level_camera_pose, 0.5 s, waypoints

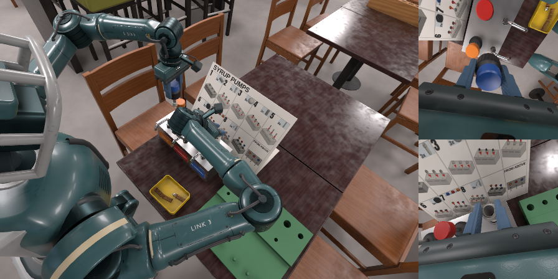R 82 625 477, 58 70 41, 58 0 -81, 24. L -82 546 576, 0 100 0, -59 0 -81, 44. Base. Camera 850, 6 82 57, 100 -7 0
R520656369558570541558500419024 L480636394500600500441500419044 B500500500

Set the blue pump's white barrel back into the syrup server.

R520660369558570542558500419015 L480636394500600500441500419034
